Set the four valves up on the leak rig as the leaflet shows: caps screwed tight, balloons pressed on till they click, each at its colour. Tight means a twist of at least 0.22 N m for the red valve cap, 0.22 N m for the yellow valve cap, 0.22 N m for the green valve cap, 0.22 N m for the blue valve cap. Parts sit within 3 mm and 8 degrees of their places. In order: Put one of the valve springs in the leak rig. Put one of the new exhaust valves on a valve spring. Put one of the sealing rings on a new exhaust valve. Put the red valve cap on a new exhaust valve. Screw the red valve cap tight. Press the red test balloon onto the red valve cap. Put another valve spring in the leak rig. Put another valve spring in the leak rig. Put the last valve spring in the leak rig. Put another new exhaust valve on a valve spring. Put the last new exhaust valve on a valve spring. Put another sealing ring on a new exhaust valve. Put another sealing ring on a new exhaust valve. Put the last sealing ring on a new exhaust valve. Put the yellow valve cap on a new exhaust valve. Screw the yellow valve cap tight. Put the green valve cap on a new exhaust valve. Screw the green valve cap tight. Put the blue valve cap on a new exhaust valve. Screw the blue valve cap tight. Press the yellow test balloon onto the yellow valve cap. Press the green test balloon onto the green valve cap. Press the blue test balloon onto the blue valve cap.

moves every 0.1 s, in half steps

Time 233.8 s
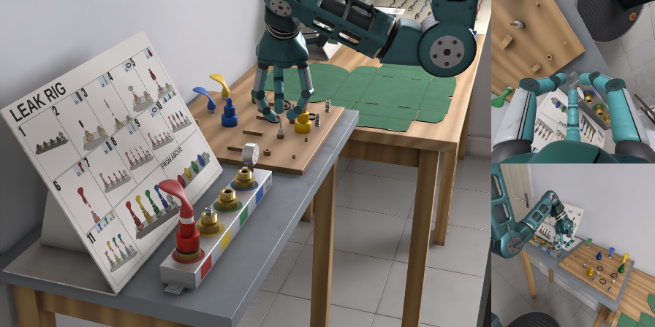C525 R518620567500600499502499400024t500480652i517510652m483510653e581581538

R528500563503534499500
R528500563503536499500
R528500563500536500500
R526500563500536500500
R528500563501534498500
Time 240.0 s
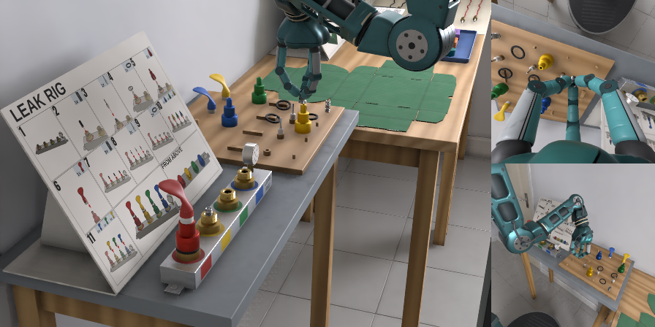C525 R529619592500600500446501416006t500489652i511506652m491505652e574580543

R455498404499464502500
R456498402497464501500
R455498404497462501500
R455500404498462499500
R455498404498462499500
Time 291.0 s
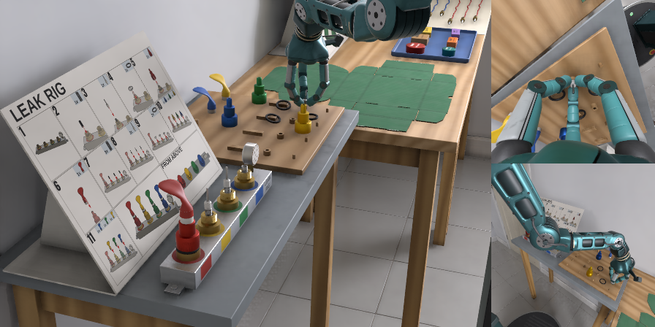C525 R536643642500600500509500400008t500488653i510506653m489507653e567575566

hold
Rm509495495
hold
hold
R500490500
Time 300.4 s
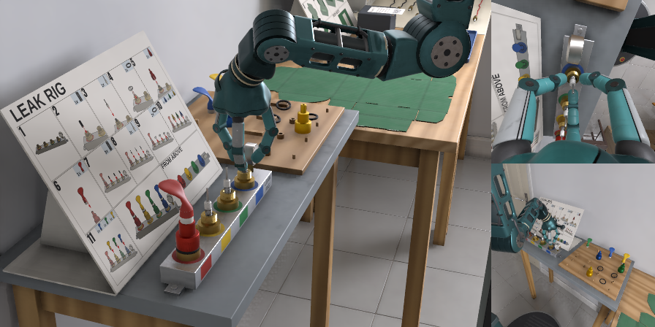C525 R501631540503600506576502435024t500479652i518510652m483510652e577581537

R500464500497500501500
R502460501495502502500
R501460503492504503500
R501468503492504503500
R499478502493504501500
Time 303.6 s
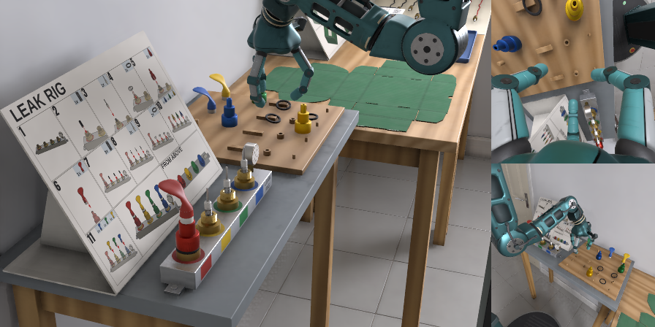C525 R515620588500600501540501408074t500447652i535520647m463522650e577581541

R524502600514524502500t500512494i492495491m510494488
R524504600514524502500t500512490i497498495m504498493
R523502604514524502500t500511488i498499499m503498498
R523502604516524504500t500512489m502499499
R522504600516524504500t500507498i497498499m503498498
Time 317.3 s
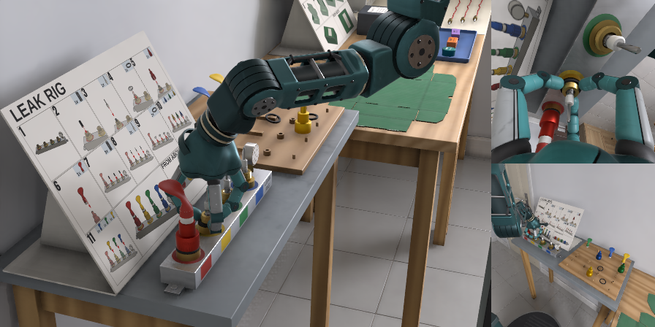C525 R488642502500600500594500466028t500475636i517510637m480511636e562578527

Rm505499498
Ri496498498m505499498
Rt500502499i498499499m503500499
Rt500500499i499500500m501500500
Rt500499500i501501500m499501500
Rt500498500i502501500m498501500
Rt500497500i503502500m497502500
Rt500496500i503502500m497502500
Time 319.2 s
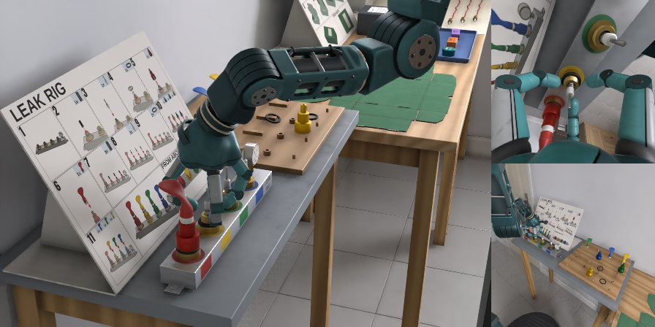C525 R488638502500600500594500466043t500470636i526515637m474515636e562578527

R500448500
R500448500
R500448500
R500454500
R500464500
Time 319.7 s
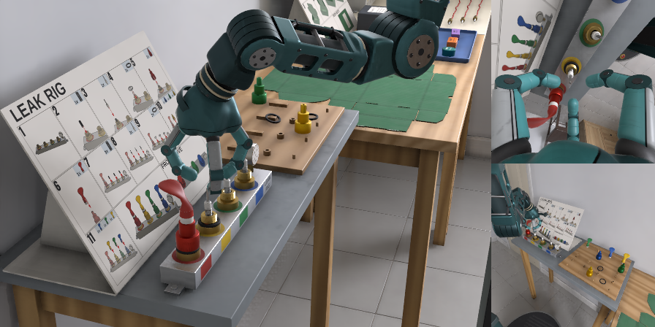C525 R488623502500600500594500466043t500470636i526515637m474515636e561578527

R500478500
R500490500
hold
hold
R509498515500502500500t500501500i499500499
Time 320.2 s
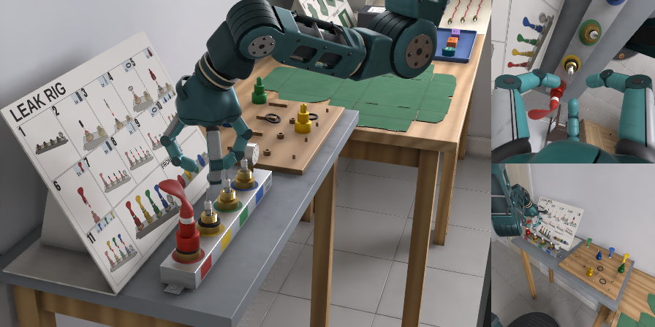C525 R488620502500600500594500466043t500470636i526515637m474515636e560577527

R519496527500506500500i499499500
R534496544500508500500m501500500
R541496558500512500500
R542498573500520500500
R535500583500528500500
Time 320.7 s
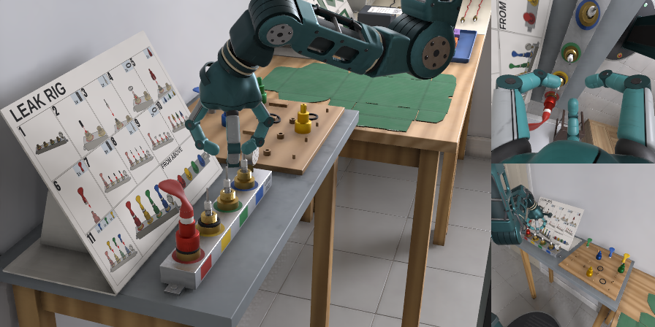C525 R496619516500600500589500455041t500471636i525514637m475514636e569580533

R535502590500534500500
R533504593500536500500
R534504592501536498500
R536504592501536498500
R536504592503536499500
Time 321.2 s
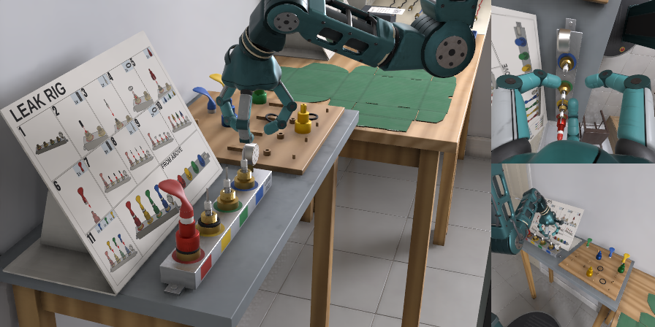C525 R505620540500600499570499429041t500471636i525514637m475514636e579581538

R535504594502536501500
R535502594502536501500
R535502594503536499500
R535502594503534499500
R535502594503534499500
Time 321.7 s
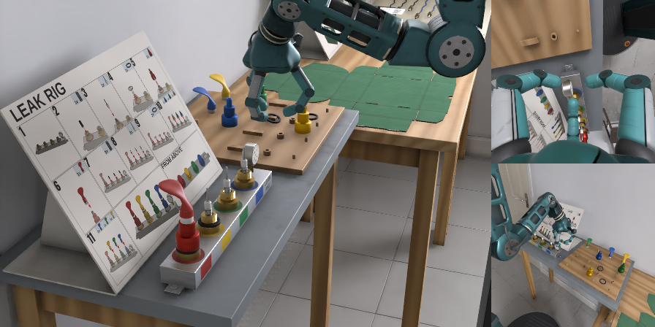C525 R514621564500600499545499411041t500471636i525514637m475514636e584581538

R535502594502536501500
R533502593502536501500
R533504593503536499500
R535504594501536498500
R535502594501536498500
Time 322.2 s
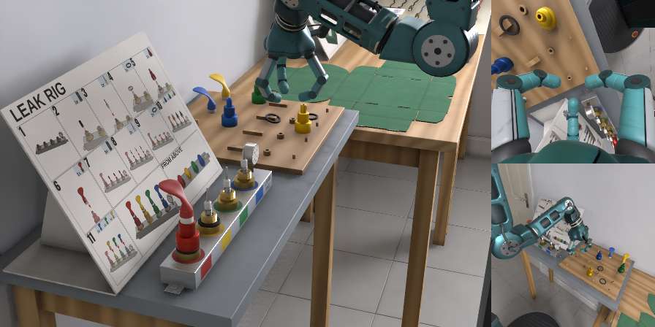C525 R523622588500600499514499401041t500471636i525514637m475514636e581581538

R534502596503536499500
R533502595503536499500
R533504593503536499500
R532508586503534499500
R530514581503530499500
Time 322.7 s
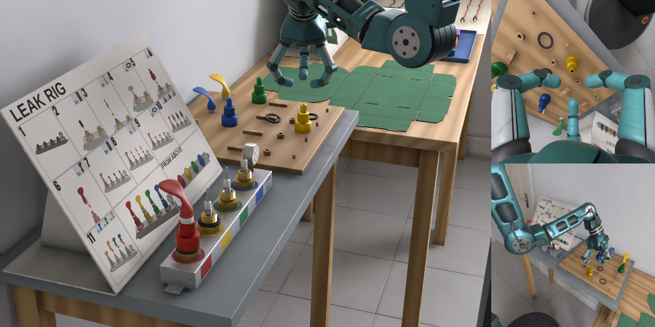C525 R531623611500600499483499401041t500471636i525514637m475514636e574580546

R526522573501528498500
R524526568500526500500
R523530565502526501500
R521530560503524499500
R515534538
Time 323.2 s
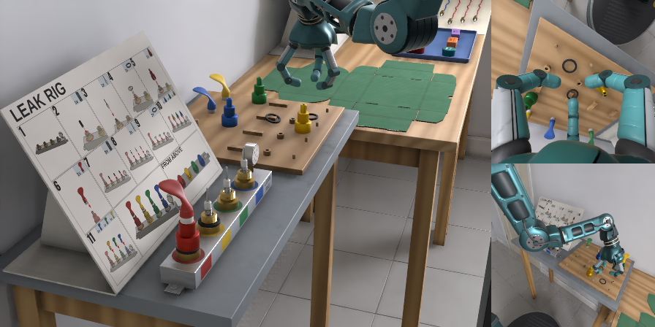C525 R537631628500600499462499408041t500471636i525514637m475514636e568578557

R506536513
R500536500502502501500
R499534497
R501528498
R500522500
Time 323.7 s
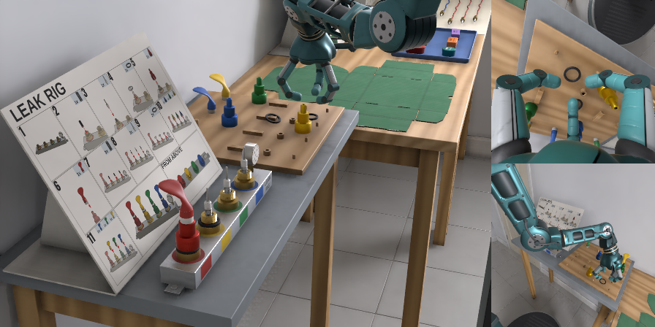C525 R538639628500600500460500408041t500471636i525514637m475514636e568577558

hold
R500504500
hold
hold
R500506500
R502514501
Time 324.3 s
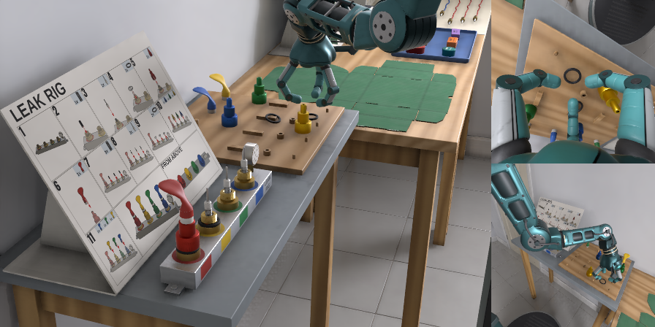C525 R538640628500600500461500408041t500471636i525514637m475514636e568577558

R501522503
R503528503
R504528502
R502526501
R500518500
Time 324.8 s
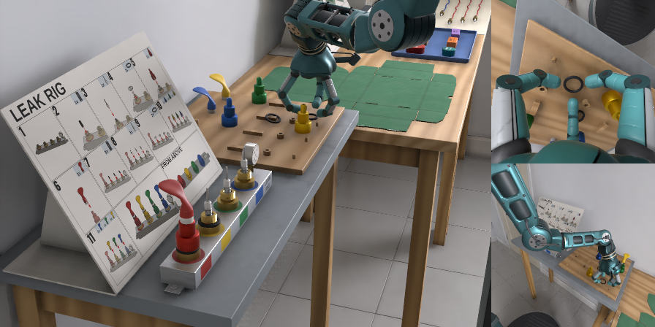C525 R538647629500600500460500408041t500471636i525514637m475514636e568577559

R500512500
R500508500
R500506500
hold
hold
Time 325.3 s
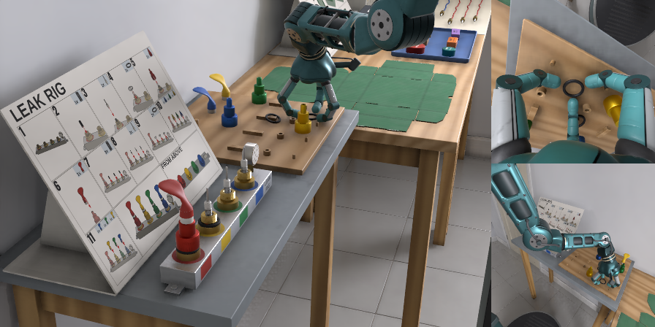C525 R538649629500600500460500408041t500471636i525514637m475514636e567577559

hold
Rt500505501i496497500m504498501
hold
Ri496497500m504498500
Rt500503500i496497500m505497500
Rt500503500i496497500m505497500
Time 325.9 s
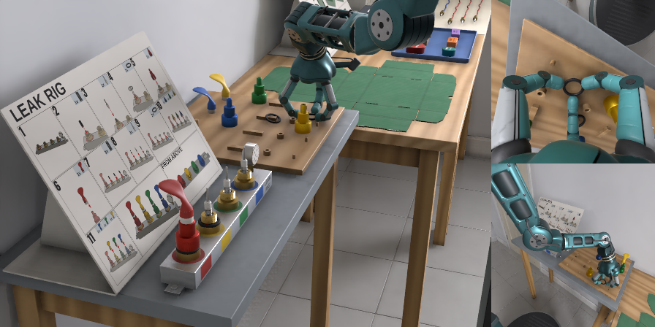C525 R538649629500600500461500408030t500476637i520512637m480512637e567577559

Rt500503500i496497500m505497500
Rt500504499i500500499m500500499
Rt500499500i498499499m502499499
Rt500501498i495497497m505497497
Rt500502498i493496496m507496496
hold
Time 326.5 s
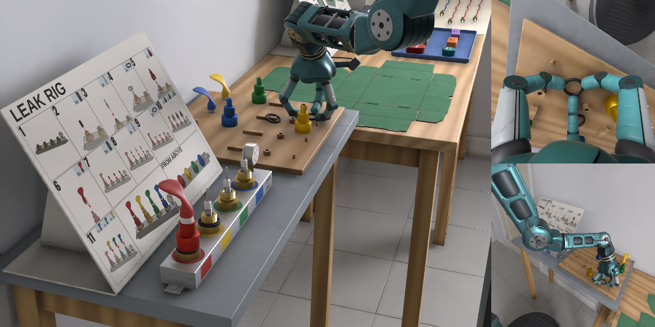C525 R538649629500600500461500408029t500478636i520512637m480512637e567577559

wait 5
R500496500
R500492500
R500488500
R500484500
R500482500
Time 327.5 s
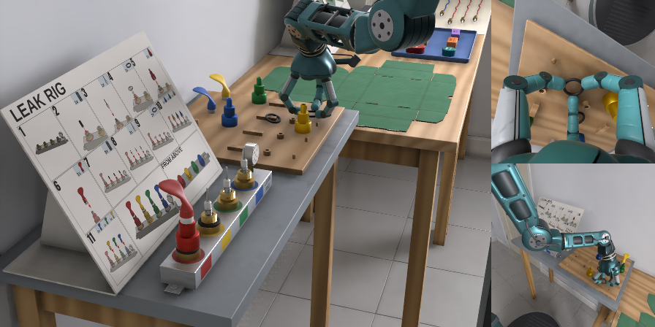C525 R538647629500600500461500408029t500478636i520512637m480512637e568577559

R500480500
R501482498
R500482500
R500488500
hold
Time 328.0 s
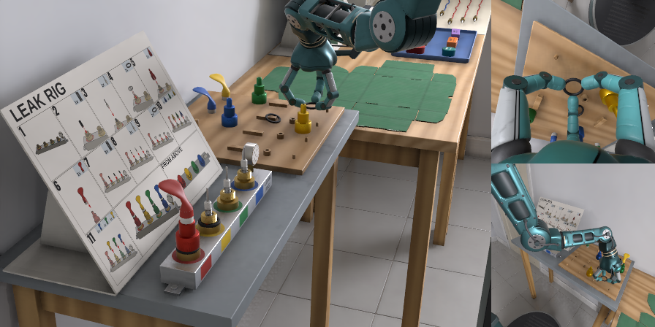C525 R538642629500600500461500408029t500478636i520512637m480512637e568577558

hold
hold
R500490500500498500500
R500476500
R500462500500498500500
R497454497500498500500
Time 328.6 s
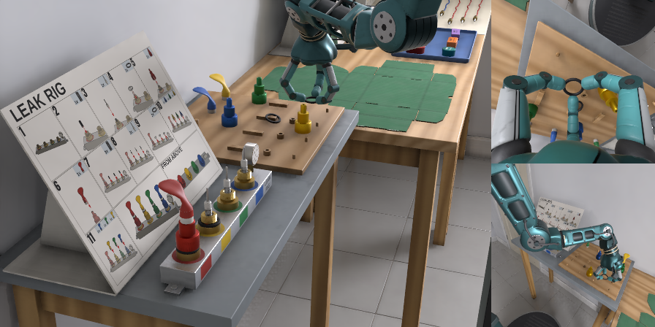C525 R538639629500600500461500408029t500478636i520512637m480512637e568578558

R494452483500496500500
R489452468498494499500
R485454451498492499500
R480458442500490500500
R478464433500488500500
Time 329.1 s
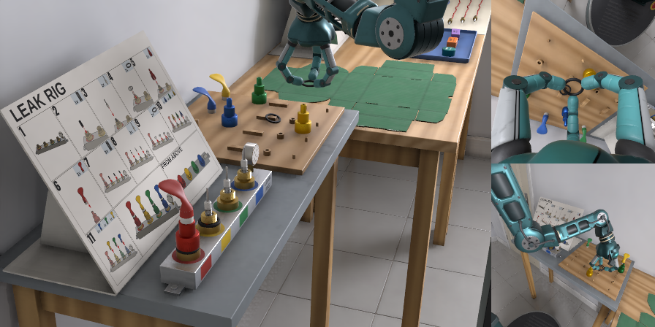C525 R535626620500600500467500406029t500478636i520512637m480511637e570579552

R474472427498488499500
R468482418498486499500
R464492414498484499500
R463496410498484499500
R463498410497484501500
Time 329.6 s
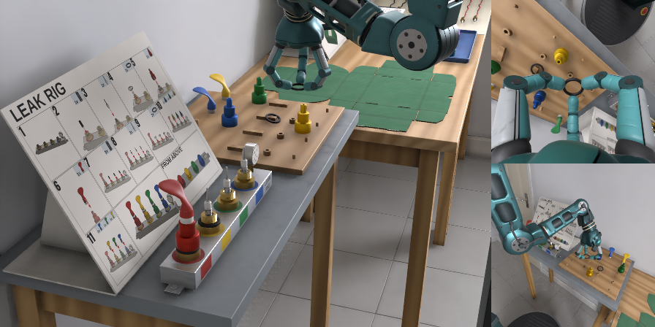C525 R528621599501600500479501402029t500478636i520511637m480511637e575580543

R463498410499482502500
R463498410499482502500
R464498408498484499500
R461496409497484501500
R463498411497482501500
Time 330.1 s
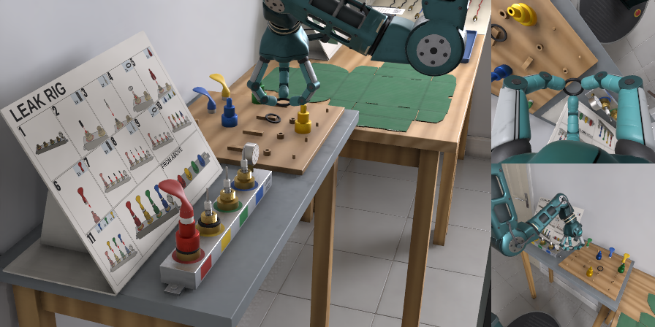C525 R518621576500600501494501400029t500478636i520511637m480511637e578581539

R463500411497482501500
R463500410498484499500
R463498410498484499500
R461498409497482501500
R461496409497482501500
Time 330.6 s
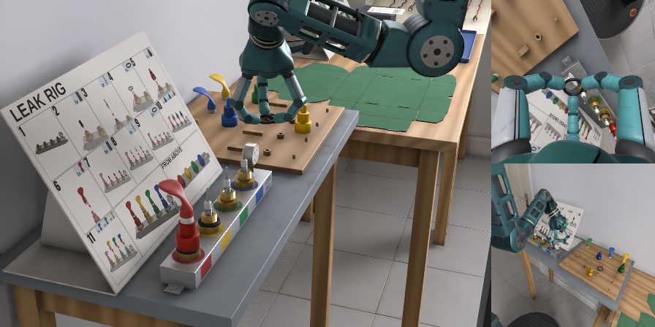C525 R511620555500600501508501400029t500478636i520511637m480511637e575581538

R463496410498484499500
R463496410498484499500
R462500413497484501500
R461502420497486501500
R459508431498490499500
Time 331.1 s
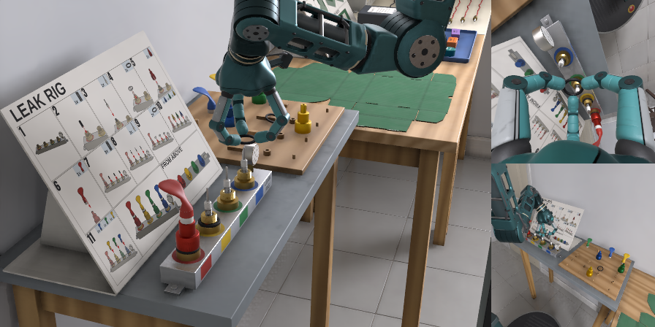C525 R500620530500600500523500403029t500478636i520511637m480511637e565579533

R458514444498492499500
R466520462
R477520476499498502500
R490518487
R497514497
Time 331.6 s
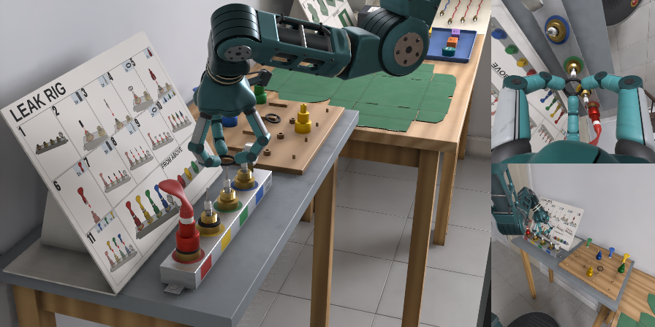C525 R493624521500600500527500404029t500477636i520511637m480511637e558577528

hold
hold
R500500500
hold
hold
R502506501
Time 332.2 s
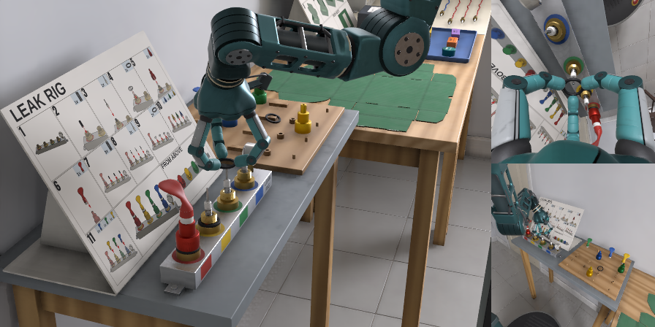C525 R493625520500600500527500404029t500477636i520511637m480511637e558577529

R502516501
R502526501
R500530500
R499532502
R501530503
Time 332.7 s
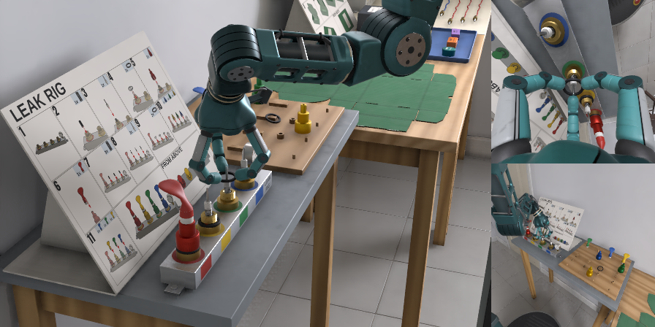C525 R493632521500600500527500404029t500477636i520511637m480511637e559577529

R502526501
R502524501
R500520500
R500514500
R498506499
